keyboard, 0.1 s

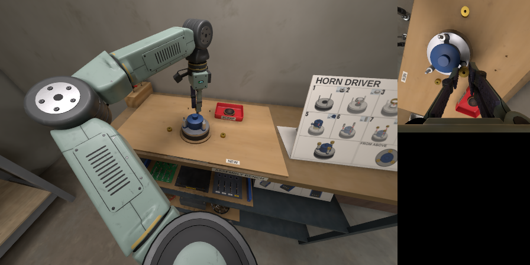R -4 314 477, 0 100 0, -27 0 96, 20. Base. Camera 437, 0 70 71, 100 0 0

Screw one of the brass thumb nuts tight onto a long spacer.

> f2 x9
